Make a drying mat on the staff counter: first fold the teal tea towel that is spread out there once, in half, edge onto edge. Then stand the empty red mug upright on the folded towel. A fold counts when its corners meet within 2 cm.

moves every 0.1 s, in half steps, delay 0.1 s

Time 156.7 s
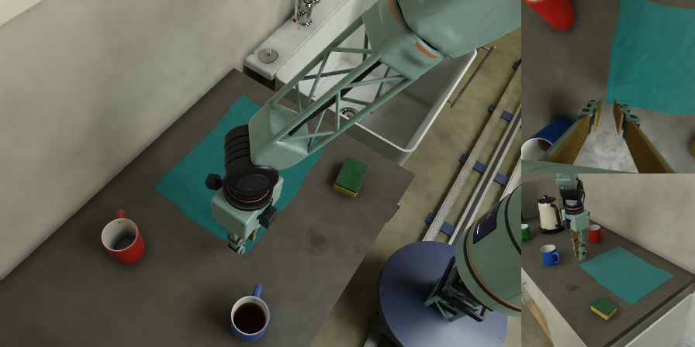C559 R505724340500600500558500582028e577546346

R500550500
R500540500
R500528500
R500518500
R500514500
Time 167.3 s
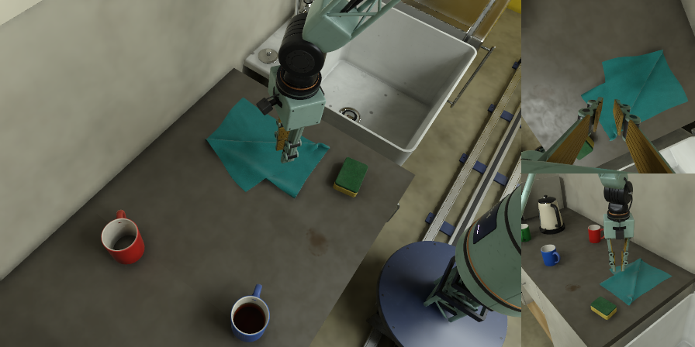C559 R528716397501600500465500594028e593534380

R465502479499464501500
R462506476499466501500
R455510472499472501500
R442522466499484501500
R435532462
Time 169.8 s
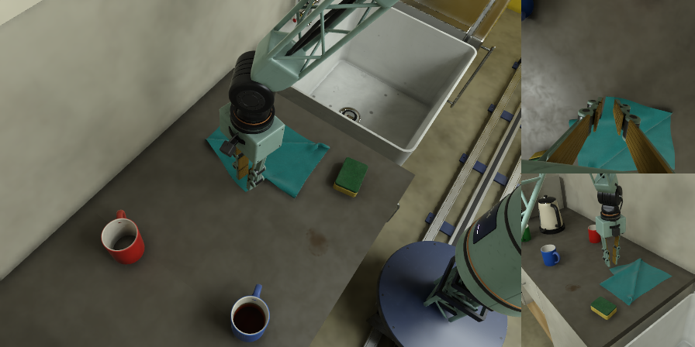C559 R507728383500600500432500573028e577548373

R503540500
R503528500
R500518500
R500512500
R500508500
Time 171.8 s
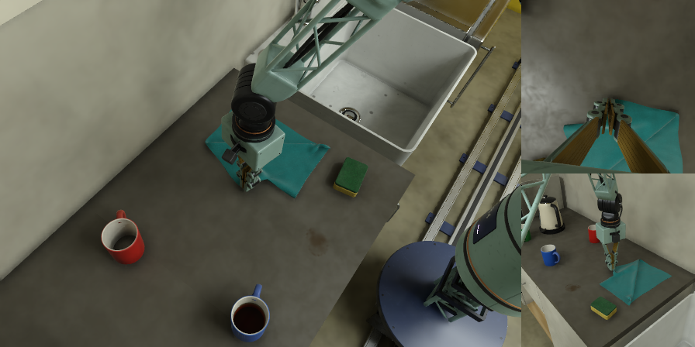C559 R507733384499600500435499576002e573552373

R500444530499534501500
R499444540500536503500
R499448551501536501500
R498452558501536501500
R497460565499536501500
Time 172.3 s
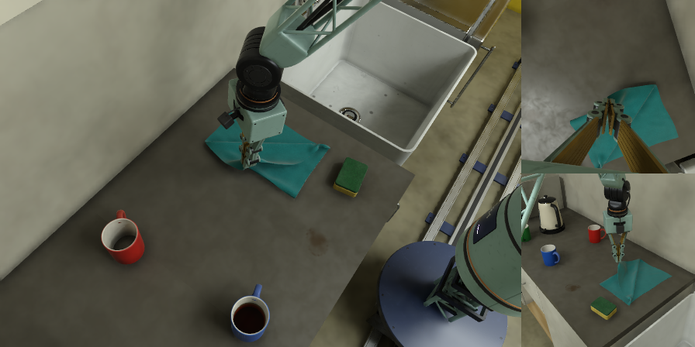C559 R507719393496600500461498592002e582544377

R496464575500536503500
R493472581500536503500
R496478584501536501500
R497488586503536503500
R497494586503536503500
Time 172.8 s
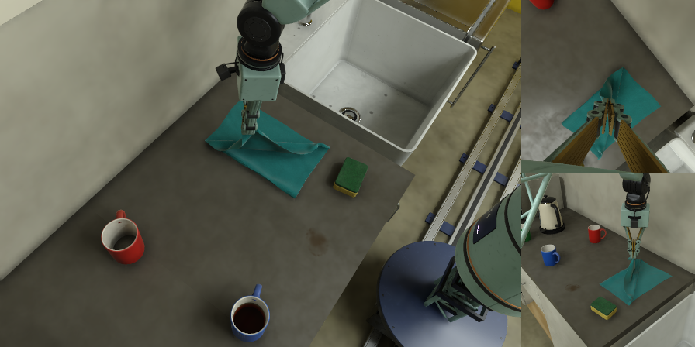C559 R506711413495600500492499600002e587541387

R496502584503534503500
R496508578503532503500
R497510560503526503500
R497508541503518503500
R499506521
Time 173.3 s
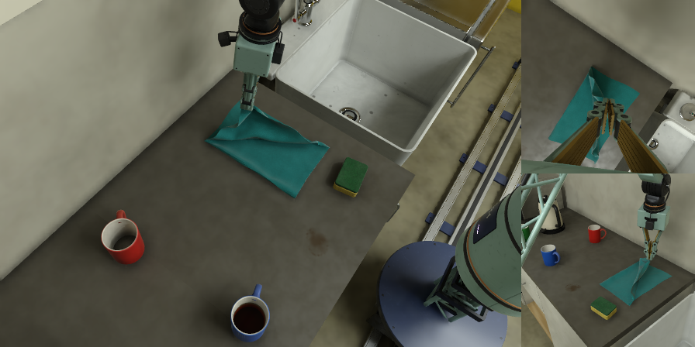C559 R505712432493600502520500598002e588544398

hold
R500500500501502501500
hold
hold
R500500500
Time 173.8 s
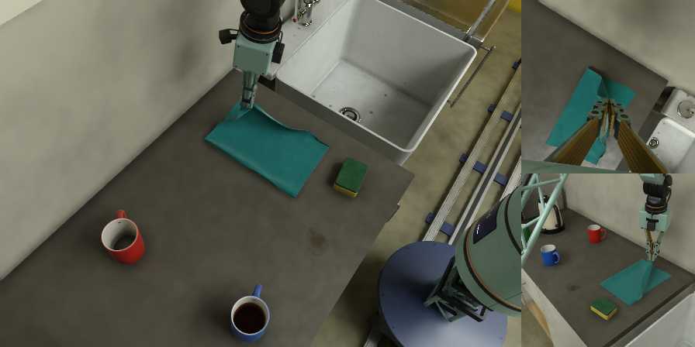C559 R505712434493600503522499597002e588545399

hold
hold
hold
hold
hold
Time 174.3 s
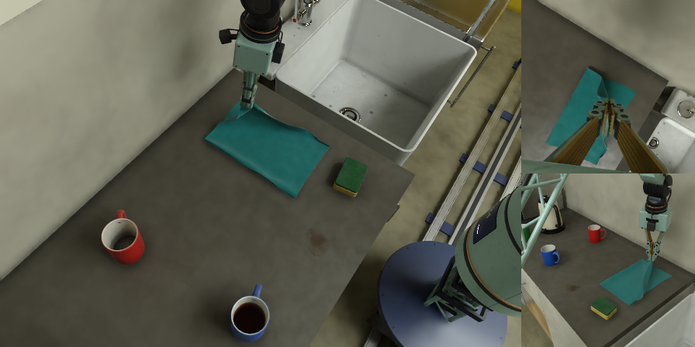C559 R505712434493600503522499597002e588545399

hold
hold
hold
R501508520500508500500
R499518543500518500500
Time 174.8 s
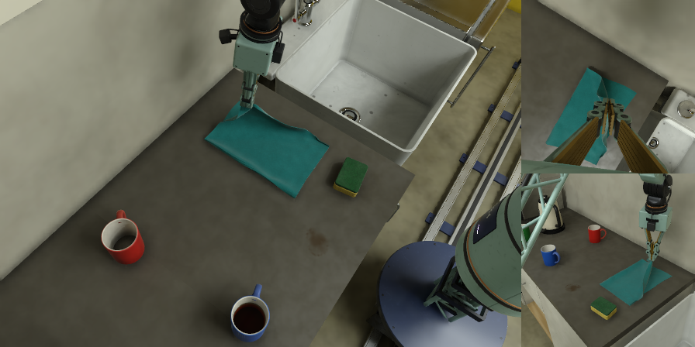C559 R505712434493600503523499597002e588545399

R498532561500528503500
R496540567500534503500
R498550564502536504500
R498558555502536504500
R499560540503528506500
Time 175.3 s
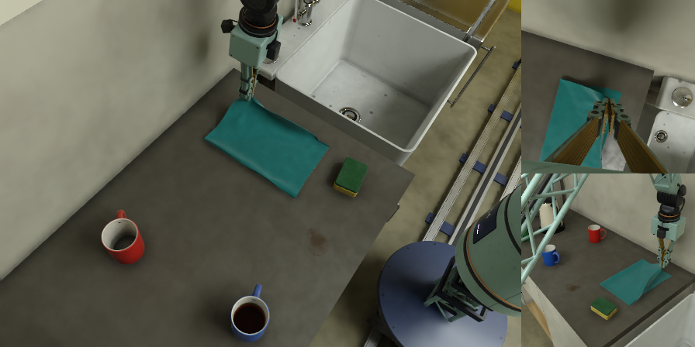C559 R504722449493600503548500588002e584552409

R498556528504520504500
R499548513
R499534504
R500518500
R500506500
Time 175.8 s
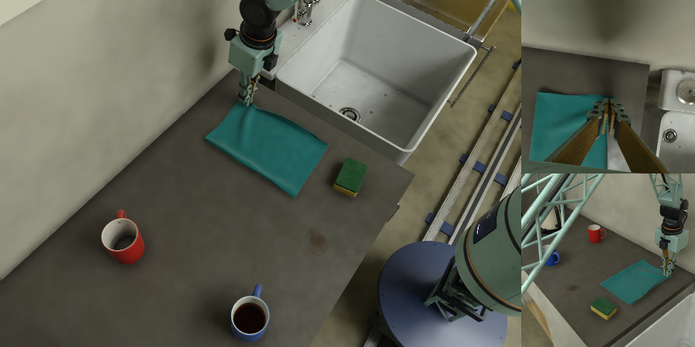C559 R504734455492599506558500581002e579560414

hold
hold
hold
hold
hold
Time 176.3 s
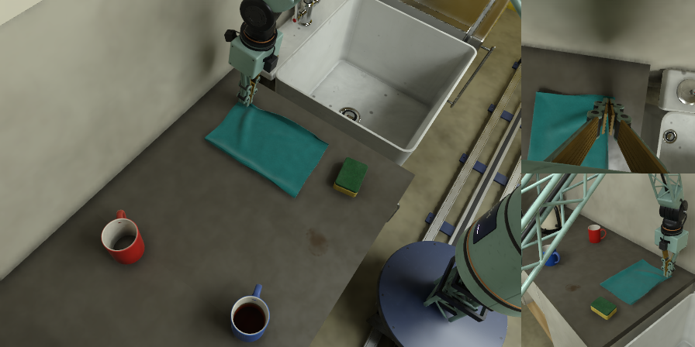C559 R504735455491599506558500581002e579561414

R500498500500502500530
R500496500
R500494500
R501492499
R501480499
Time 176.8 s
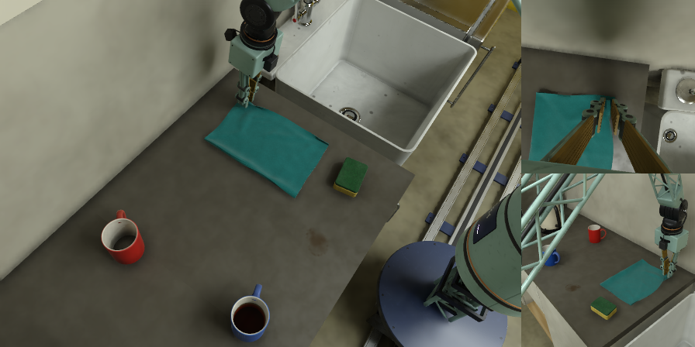C559 R504734455491599506559500581023e580560414

R503462497
R506442497
R507434495
R506440497
R503458497
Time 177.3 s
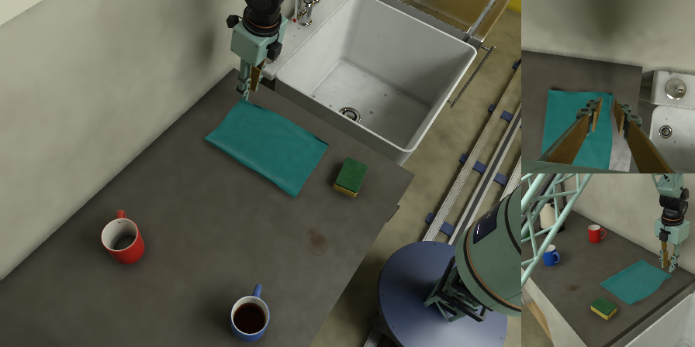C559 R505721454491599507559500581032e585553411

R501478499
hold
hold
hold
hold
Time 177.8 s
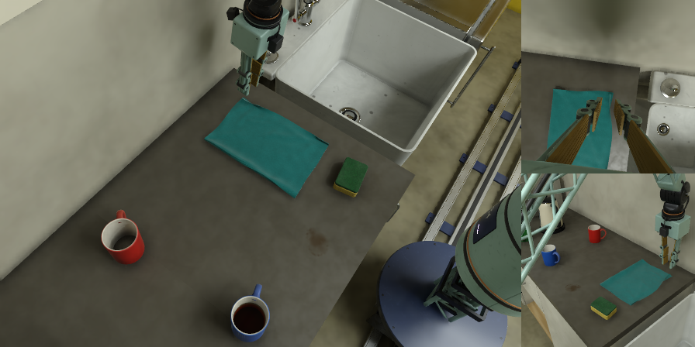C559 R505717454491599506559500581032e587550410

hold
hold
hold
hold
hold
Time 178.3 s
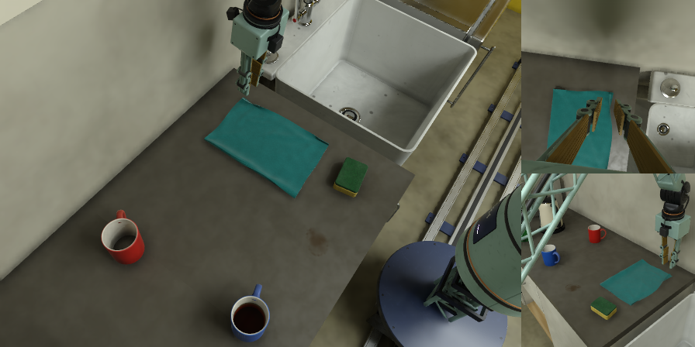C559 R505717454491599506559500581032e587550410

hold
hold
hold
hold
hold
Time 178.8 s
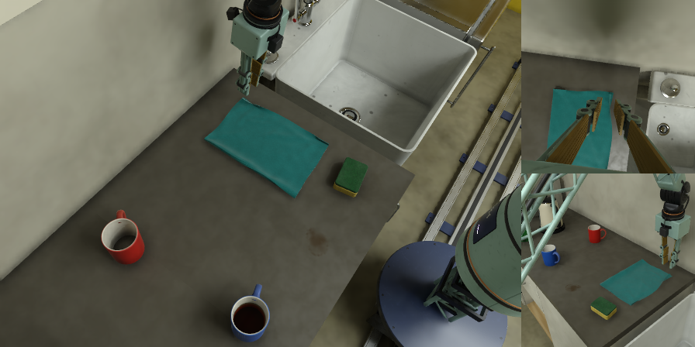C559 R505717454491599506559500581032e587550410

hold
hold
hold
hold
hold
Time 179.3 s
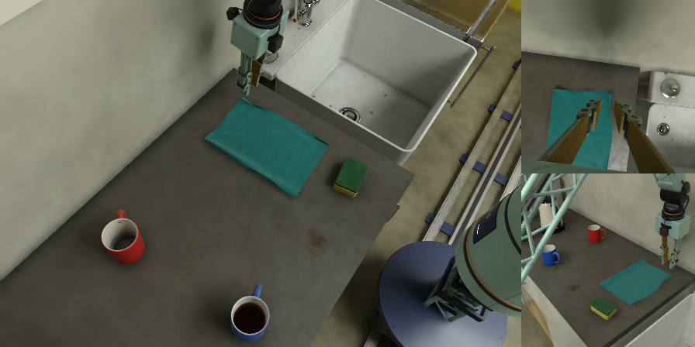C559 R505717454491599506559500581032e587550410

hold
hold
hold
hold
hold
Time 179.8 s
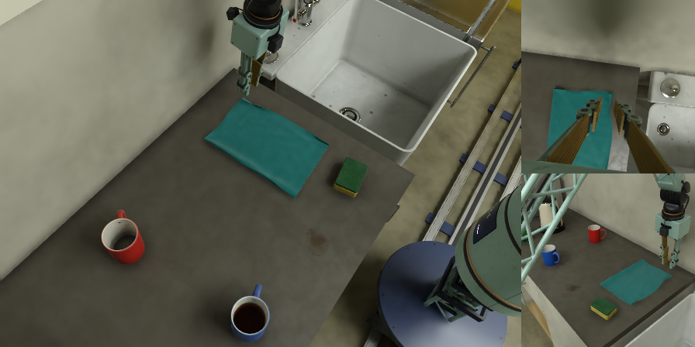C559 R505717454491599506559500581032e587550410

hold
hold
hold
hold
hold
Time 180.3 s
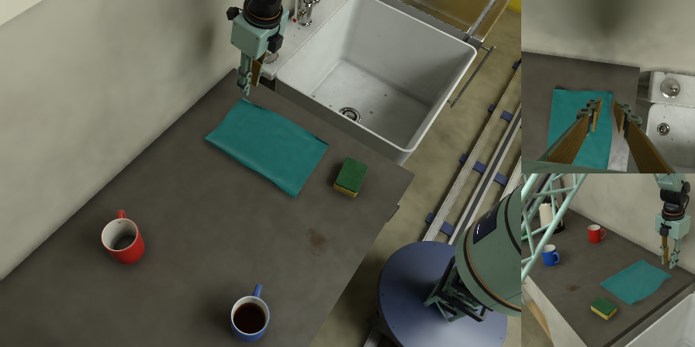C559 R505717454491599506559500581032e587550410

hold
hold
hold
hold
hold
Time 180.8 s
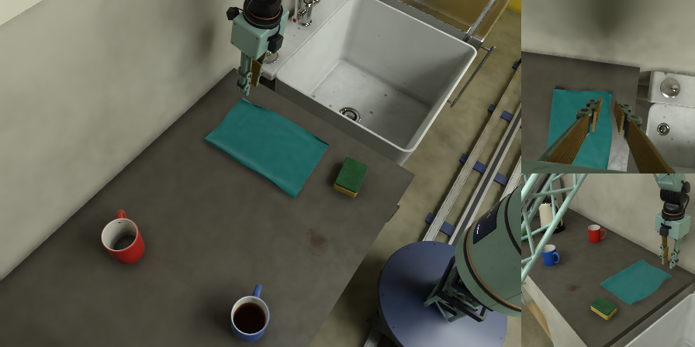C559 R505717454491599506559500581032e587550410

hold
hold
hold
hold
hold
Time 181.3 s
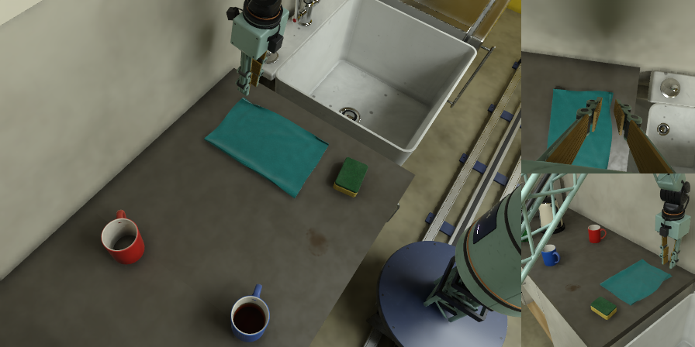C559 R505717454491599506559500581032e587550410

hold
hold
hold
hold
hold
